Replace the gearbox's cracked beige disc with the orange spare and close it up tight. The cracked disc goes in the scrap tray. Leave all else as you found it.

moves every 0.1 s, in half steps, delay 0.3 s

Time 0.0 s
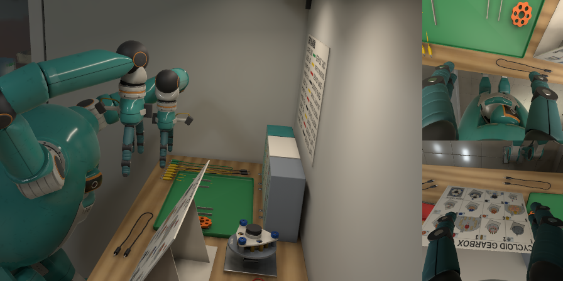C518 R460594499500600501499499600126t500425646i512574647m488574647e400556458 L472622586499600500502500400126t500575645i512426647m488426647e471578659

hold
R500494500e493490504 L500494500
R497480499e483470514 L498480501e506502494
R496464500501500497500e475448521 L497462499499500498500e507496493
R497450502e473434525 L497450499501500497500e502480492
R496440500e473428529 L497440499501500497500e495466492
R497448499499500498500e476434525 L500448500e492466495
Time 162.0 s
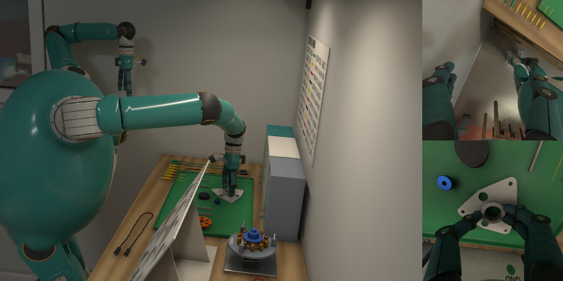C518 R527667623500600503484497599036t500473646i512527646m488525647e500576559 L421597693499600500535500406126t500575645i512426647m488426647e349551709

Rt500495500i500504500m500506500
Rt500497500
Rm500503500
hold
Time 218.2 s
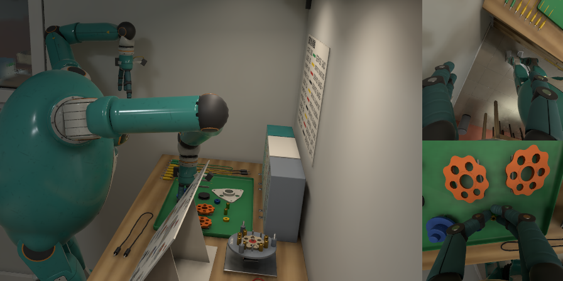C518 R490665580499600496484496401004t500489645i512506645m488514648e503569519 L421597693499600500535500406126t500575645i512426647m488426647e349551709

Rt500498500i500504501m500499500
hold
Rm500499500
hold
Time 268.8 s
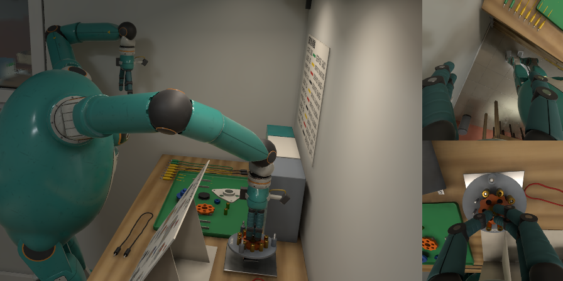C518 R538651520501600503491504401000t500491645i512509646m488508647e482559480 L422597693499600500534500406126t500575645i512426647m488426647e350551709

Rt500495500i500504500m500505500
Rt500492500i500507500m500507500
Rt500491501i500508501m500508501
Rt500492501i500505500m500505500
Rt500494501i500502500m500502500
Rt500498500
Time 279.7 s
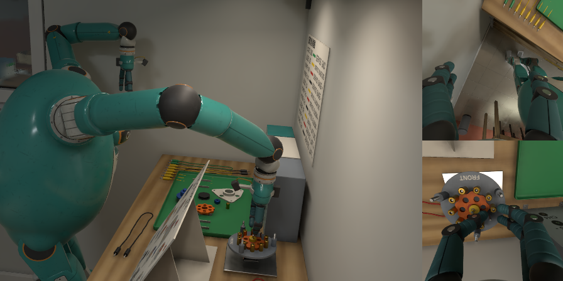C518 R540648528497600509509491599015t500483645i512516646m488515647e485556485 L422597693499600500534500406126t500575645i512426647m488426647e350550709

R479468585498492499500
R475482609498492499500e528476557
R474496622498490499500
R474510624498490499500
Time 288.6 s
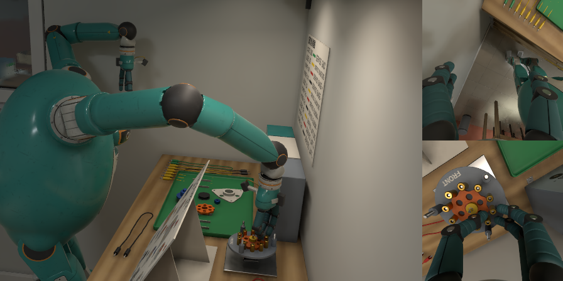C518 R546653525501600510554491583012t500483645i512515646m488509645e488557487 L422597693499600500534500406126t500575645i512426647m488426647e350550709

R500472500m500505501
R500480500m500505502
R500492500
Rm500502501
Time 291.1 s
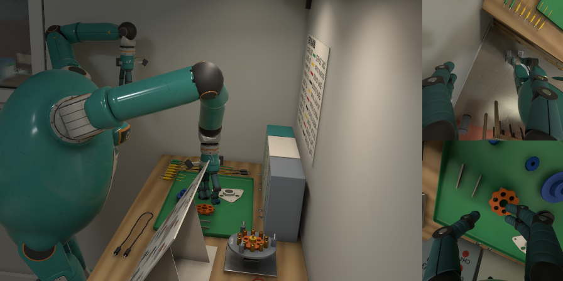C518 R508658584505599490453511587044t500469646i512530647m488530647e500553532 L422597693499600500534500406126t500575645i512426647m488426647e350550709

R500500500
Rt500508500i500508500m500508500
Ri500510501m500510501
Rt500508500i500510501m500510501
Rt500508500i500510501m500510501
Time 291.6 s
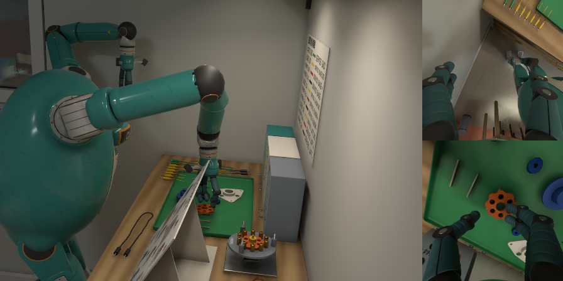C518 R507660584506599490450511586044t500469646i512530647m488530647e500553532 L422597693499600500534500406126t500575645i512426647m488426647e350550709

Ri500510500m500510500
Rt500505500i500510500m500510500
Ri500510500m500510500
Ri500510499m500510499
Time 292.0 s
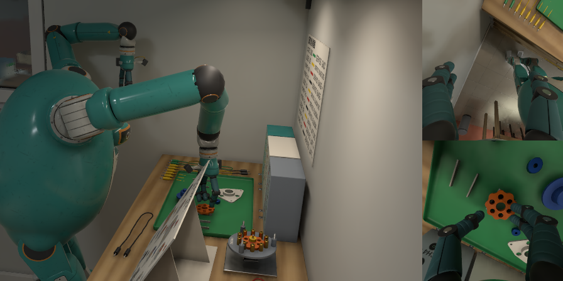C518 R507660584506599490450511586045t500479646i512542648m488542648e500553532 L422597693499600500534500406126t500575645i512426647m488426647e350550709

Ri500510499m500510499
Rm500508499
Rm500506500
Rm500505500
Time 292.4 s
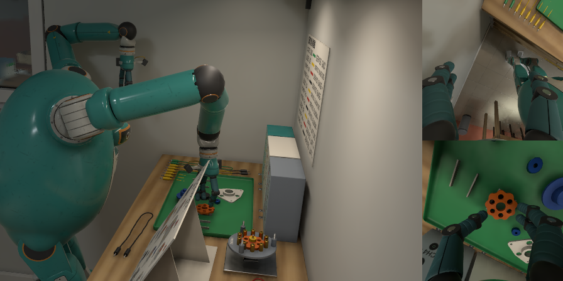C518 R508660584506599490450511586053t500483646i512553648m488553648e500553532 L422597693499600500534500406126t500575645i512426647m488426647e350550709

Rm500504500
R500502500m500504500
R502514500502498500500m500504500
R506524501502498501500m500504500
R504524501502498501500m500503500
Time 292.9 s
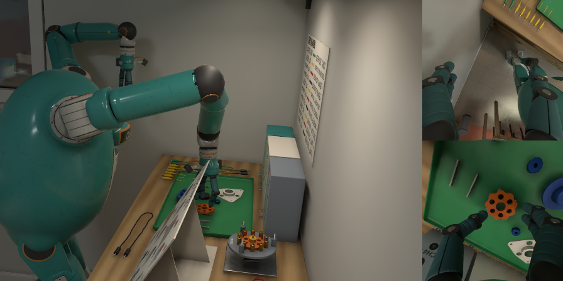C518 R508660584506599490450511586060t500483646i512559647m488562647e500553532 L422597693499600500534500406126t500575645i512426647m488426647e350550709

R502520500
hold
R500504500
hold
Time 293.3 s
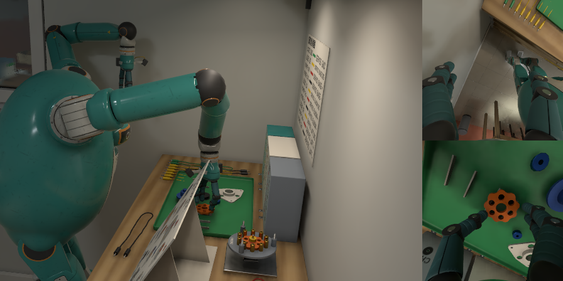C518 R508664584505600492449510585063t500483646i512559647m488567647e501557532 L422597693499600500534500406126t500575645i512426647m488426647e350550709

hold
Rt500501500i500494501
Rt500507500i500491501
Rt500506500i500491501
Rt500506500i500491501
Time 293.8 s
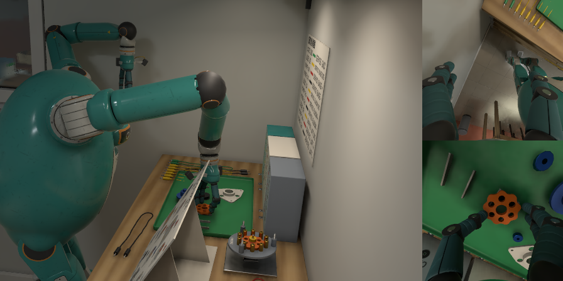C518 R508665584505600492449510585063t500483646i512558647m488567647e501557533 L422597693499600500534500406126t500575645i512426647m488426647e350550709

Rt500508499i500490501
Rt500508498
Rt500508497
Rt500506497
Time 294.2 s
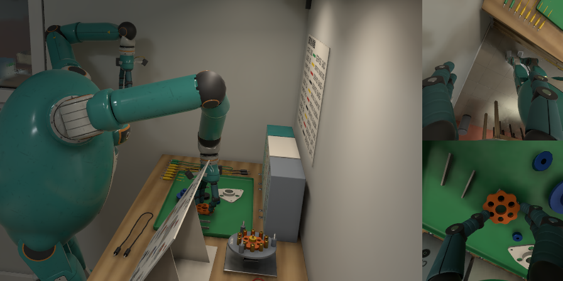C518 R508665584505600492449510585056t500488647i512554648m488567647e501557533 L422597693499600500534500406126t500575645i512426647m488426647e350550709

Rt500503497
hold
hold
hold
R500486498500502500500t500501501
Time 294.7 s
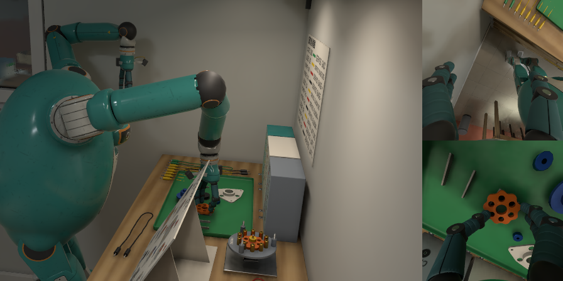C518 R508665584505600492449510585056t500488646i512555648m488567647e501557533 L422597693499600500534500406126t500575645i512426647m488426647e350550709

R503466497500504500500
R513446487502516500500t500503500
R526434471502528501500t500506498
R538434444500538502500t500508496
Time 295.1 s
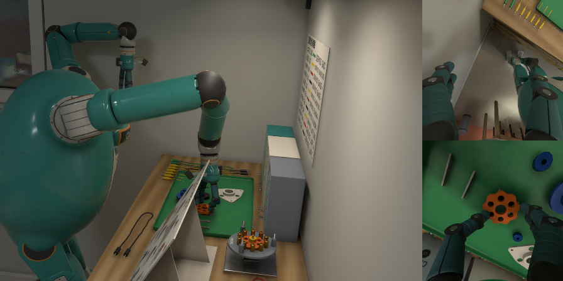C518 R508663584505600492450510586057t500486646i512553648m488567647e501555531 L422597693499600500534500406126t500575645i512426647m488426647e350550709

R546442419500544502500t500510495
R550454399500548502500e473480414
R550464391500550500500e470486417
R549474387498550500500e469492423
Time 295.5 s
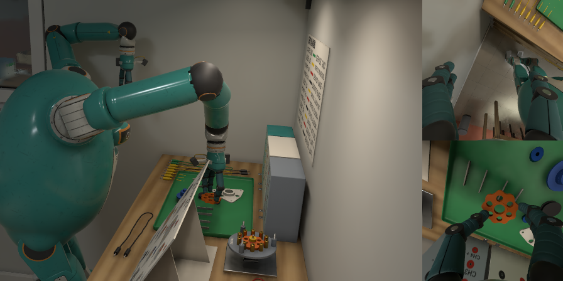C518 R515650575503600492471509595057t500486646i512553648m488567647e497548517 L422597693499600500534500406126t500575645i512426647m488426647e350550709

R546480386498550500500
R544488384498550500500
R544490384498550500500
R541498387496548501500
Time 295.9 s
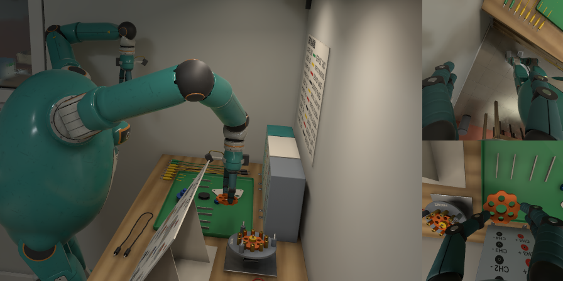C518 R526642551499600491508509599056t500488645i512555648m488567647e490547499 L422597693499600500534500406126t500575645i512426647m488426647e350551709

R535502399496542501500e484526459
R526508420498534500500
R515514443498524500500
R506522472498512500500
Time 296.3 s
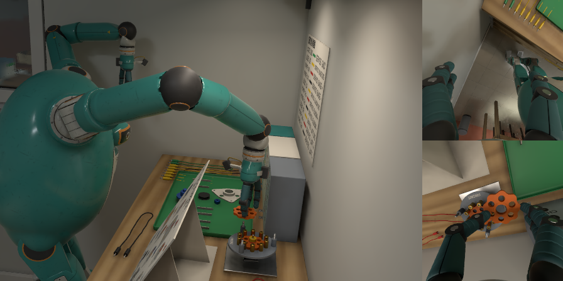C518 R535641526495599491543510590056t500488645i512555648m488567647e485551488 L422597693499600500534500406126t500575645i512426647m488426647e350550709

R500528492
R500518500500502498500
R500506500
R500500500
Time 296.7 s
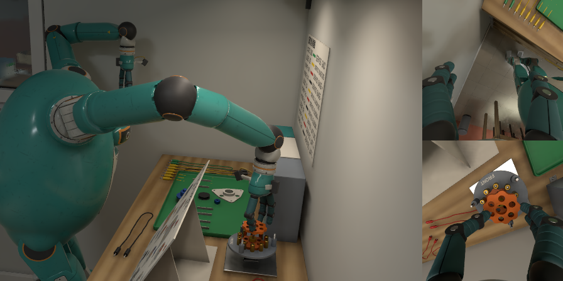C518 R538644516493599491556512582056t500488645i512555648m488567647e485554485 L422597693499600500534500406126t500575645i512426647m488426647e350550709

hold
hold
hold
hold
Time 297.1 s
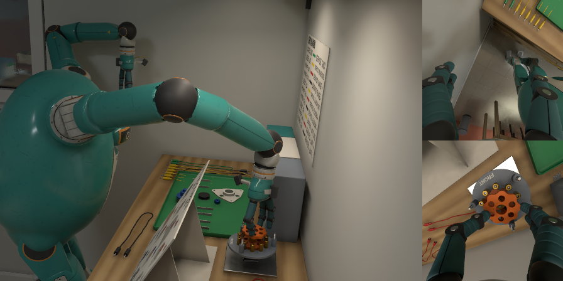C518 R538646516494599491557511582056t500488645i512555648m488567647e485554485 L422597693499600500534500406126t500575645i512426647m488426647e350550709

R498508500495498497500
R498516500492498494500
R498516500
R498512499
R500508500500500498500
hold
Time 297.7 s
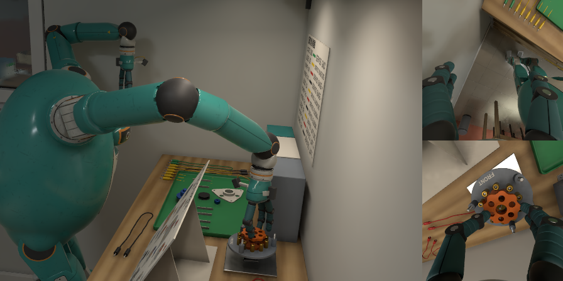C518 R538648516497599487556512582056t500488645i512555648m488567647e485554486 L422597693499600500534500406126t500575645i512426647m488426647e350550709

Rt500499501
hold
hold
Rt500502500
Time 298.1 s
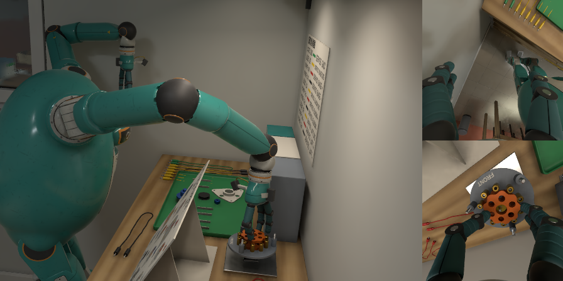C518 R537649516498599487556512582056t500488645i512555648m488567647e485554486 L422597693499600500534500406126t500575645i512426647m488426647e350550709

Rt500504499
R500504498t500506498
R500508498t500507496
Rt500508496
Rt500508496
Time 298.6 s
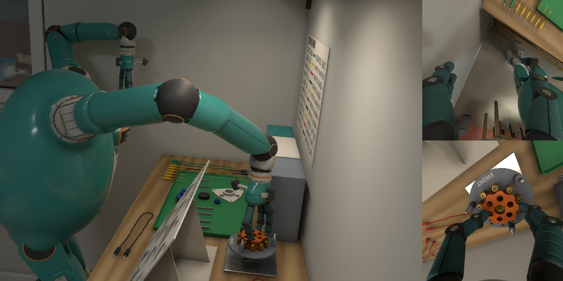C518 R538649516498599488556512582057t500486647i512553648m488567647e485554486 L422597693499600500534500406126t500575645i512426647m488426647e350550709

Rt500508496
hold
Rt500502497i500504500
Rt500499498i500505500
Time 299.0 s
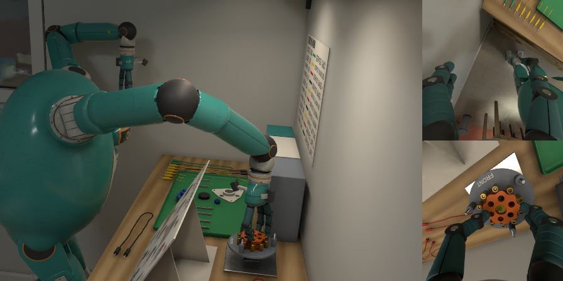C518 R537650516498599487556512582056t500487645i512554648m488567647e485555486 L422597693499600500534500406126t500575645i512426647m488426647e350550709

Rt500496498i500505500
Rt500493500i500504499
R500500500t500495502i500502500
Rt500499502i500499500
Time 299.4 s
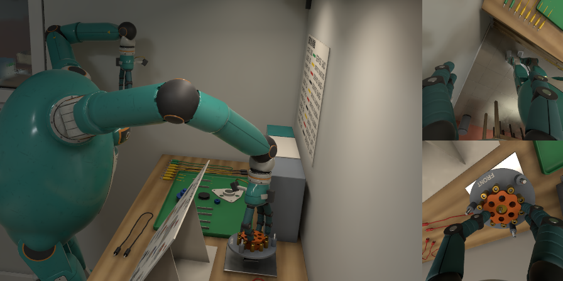C518 R537650516497599487556512582058t500488643i512558648m488567647e486555486 L422597693499600500534500406126t500575645i512426647m488426647e350550709

hold
Rt500502501i500498500
Ri500498500
hold
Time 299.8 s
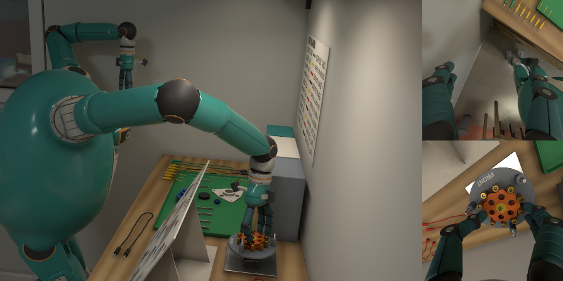C518 R537650516497599487556512582064t500483645i512560647m488567647e486555486 L422597693499600500534500406126t500575645i512426647m488426647e350550709

Ri500497500
hold
hold
hold
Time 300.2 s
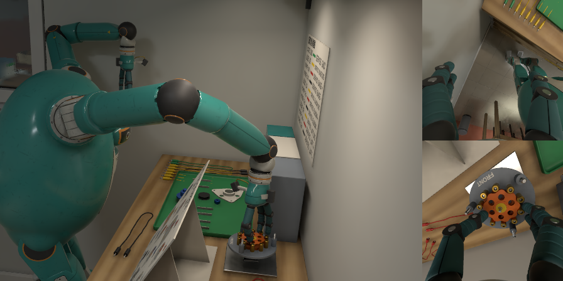C518 R537650516497599487556512582062t500484645i512559647m488567647e486555486 L422597693499600500534500406126t500575645i512426647m488426647e350550709

hold
R500478500t500487500i500502500m500493500
R499460502m500489500
R496462519502494501500
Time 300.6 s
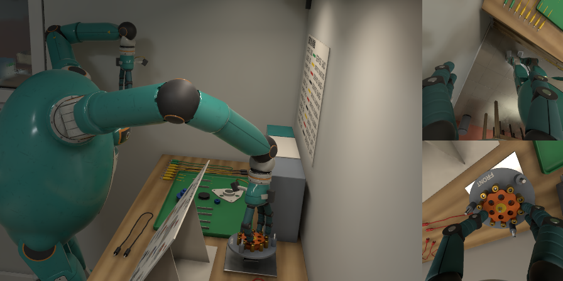C518 R537650516497599487556512582062t500484646i512558647m488567647e486555486 L422597693499600500534500406126t500575645i512426647m488426647e350550709

R490478542502486501500m500490499
R474488572503474503500i500501500m500490500
R460492596503462503500m500489500e517482535
R448494609505454503500i500501499m500488500e518480541
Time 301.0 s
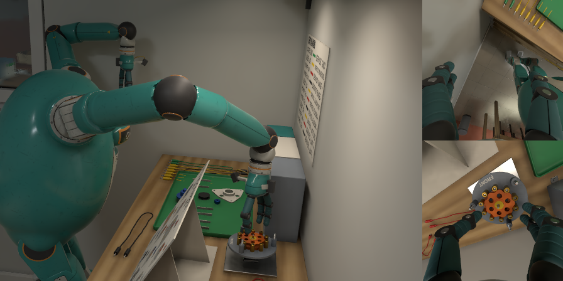C518 R536643520498599488552511585069t500471646i512560647m488556647e484552486 L422597693499600500534500406126t500575645i512426647m488426647e350550709

R441498613505452505500i500501500m500489500e521484546
R437502614505452505500m500489500
R435504614505452503500i500501500m500488500
R435504614507450502500m500488500
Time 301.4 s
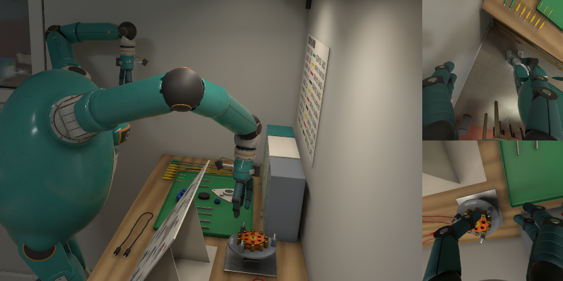C518 R526642543498600491522510597063t500471646i512561647m488543647e488548494 L422597693499600500534500406126t500575645i512426647m488426647e350550709

R435508613507450502500t500503499i500498500m500500499
R433512613505452503500t500500499m500497500e525494585
R432514611505452503500t500499500i500490500m500497500
R432518611507450502500i500489500
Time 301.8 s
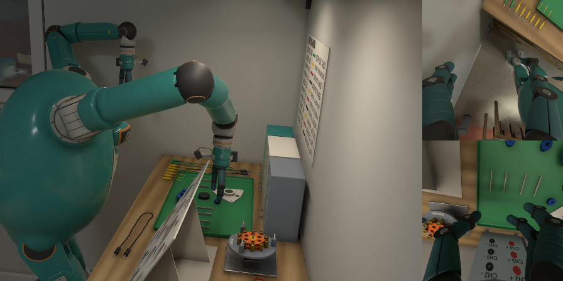C518 R511643568499600494485506599058t500471645i512561647m488531647e494547509 L422597693499600500534500406126t500575645i512426647m488426647e350550709

R433524607506450501500t500499501i500489500
R441530595504456501500i500489500
R449534578504462501500i500489500
R465536552504470499500i500489500
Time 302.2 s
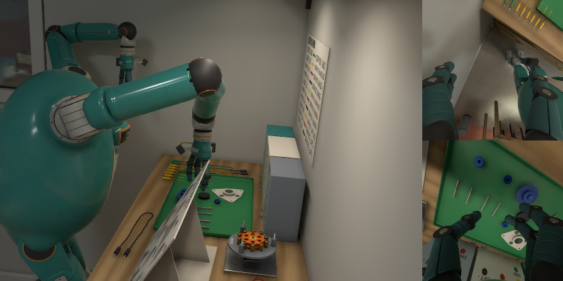C518 R496647593500600497449502586052t500471645i512551647m488529647e499549530 L422597693499600500534500406126t500575645i512426647m488426647e350550709

R479532526504480499500i500488500
R492520508i500488500
R499506502t500502500i500499500m500498500
R500500500500500500500t500506498i500499499m500495499
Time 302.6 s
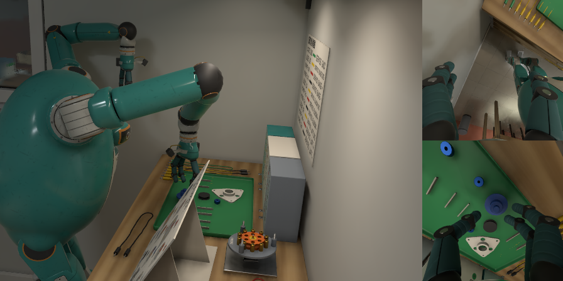C518 R487655605500600499431501572045t500471646i512538647m488528647e500555543 L422597693499600500534500406126t500575645i512426647m488426647e350550709

R500500500t500501500i500499500m500499500
Rt500498500i500494500m500501500
Ri500494500
Rt500498500
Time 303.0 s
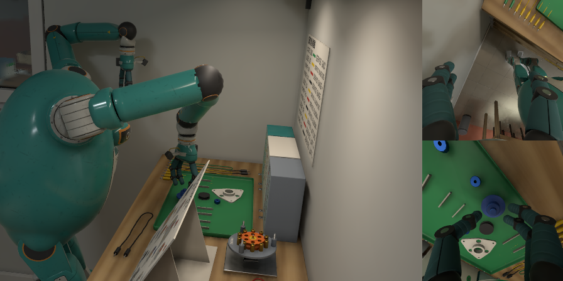C518 R487655605500600500430500572038t500474645i512534646m488525646e500555544 L422597693499600500534500406126t500575645i512426647m488426647e350550709

hold
hold
R502518501e500506508
R505534503e503516514
R502534501e505520511
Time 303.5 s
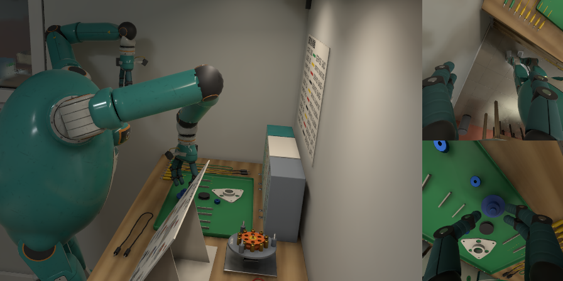C518 R487655605500600500430500572040t500471645i512528647m488527647e500555544 L422597693499600500534500406126t500575645i512426647m488426647e350550709

R500526500e504516507
hold
R500504500
R500502500
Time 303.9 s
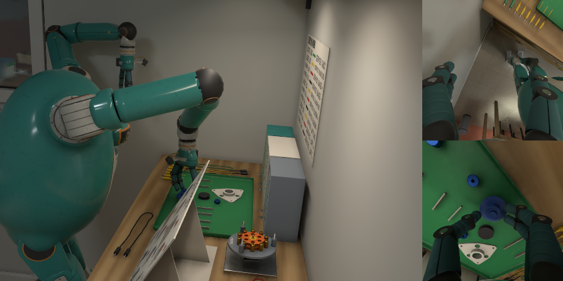C518 R488661605500600500430500572040t500471645i512528647m488527647e500559546 L422597693499600500534500406126t500575645i512426647m488426647e350550709

hold
hold
hold
Rt500508500i500492500m500492500
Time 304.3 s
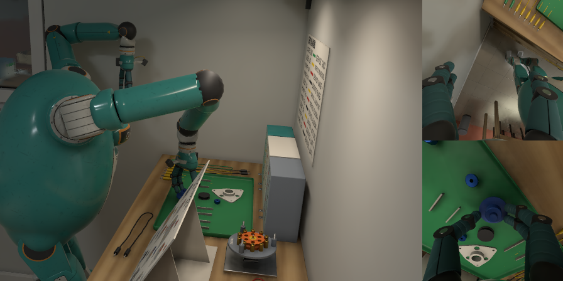C518 R488662605500600500430500572040t500471645i512528647m488527647e500559546 L422597693499600500534500406126t500575645i512426647m488426647e350550709

Rt500512500i500488500m500488500
Ri500488500
Rt500503499i500497499m500497499
Rt500506497i500496498m500496498
Rt500511496i500493497m500493497
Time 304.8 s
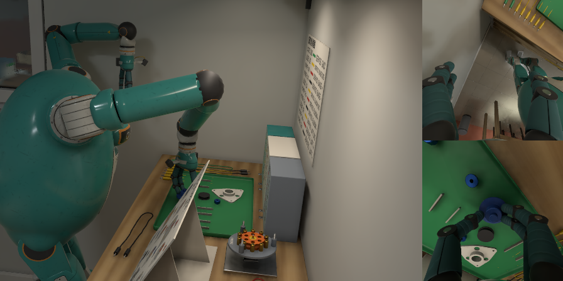C518 R488662605500600500430500572023t500479646i512520647m488519647e500559546 L422597693499600500534500406126t500575645i512426647m488426647e350550709

R500486500
R501462498500504500500m500492498
R512444489500512500500i500492498
R524436474500522500500
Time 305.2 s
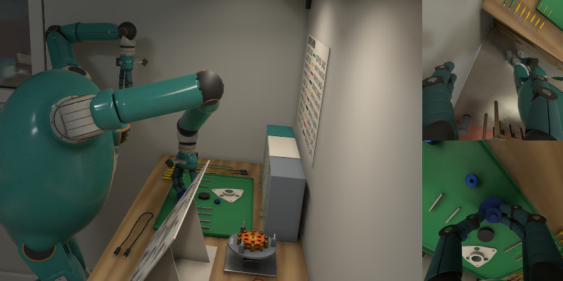C518 R488662605500600500430500572022t500481645i512520646m488519646e500558546 L422597693499600500534500406126t500575645i512426647m488426647e350550709

R540438451500532500500
R554446427500540500500
R563456411500544502500
R565464404500546502500e480478400
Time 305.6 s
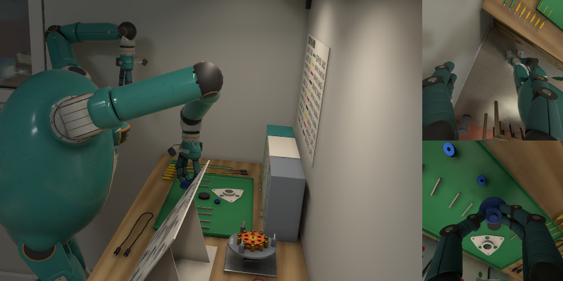C518 R493648600500600500443500582022t500481645i512519646m488519646e499550536 L422597693499600500534500406126t500575645i512426647m488426647e350550709

R567470402500546500500
R566476400500546498500
R566484398498544500500
R565486396498544500500
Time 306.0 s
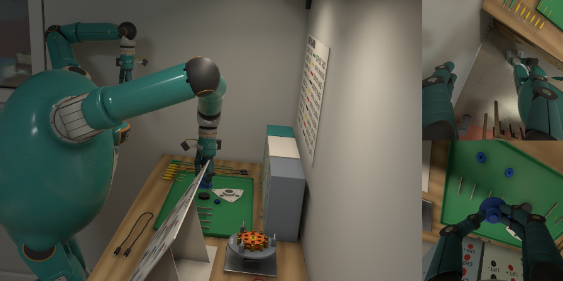C518 R507640579500600500473499596022t500481645i512519646m488519646e495546514 L422597693499600500534500406126t500575645i512426647m488426647e350550709

R565490394500546500500
R562492392500546500500
R560496393498544500500e474508451
R559498393500544500500e476508459
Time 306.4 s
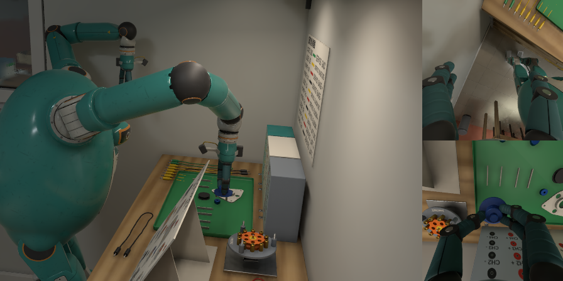C518 R522637556500600500508500600022t500481645i512519646m488519646e489548496 L422597693499600500534500406126t500575645i512426647m488426647e350550709

R553502397500542498500
R542508403498538499500
R526512422498530500500
R509516442500520500500
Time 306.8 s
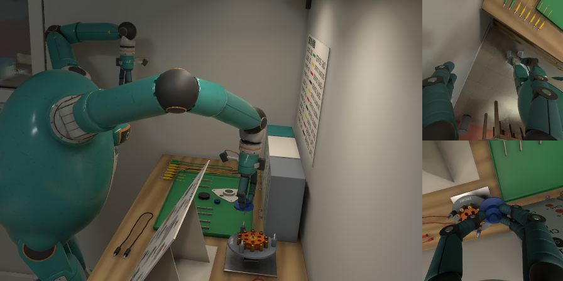C518 R535636533500600501540500592022t500481645i512519646m488519646e483550485 L422597693499600500534500406126t500575645i512426647m488426647e350550709

R500522467500512498500
R499528488
R500526498
hold
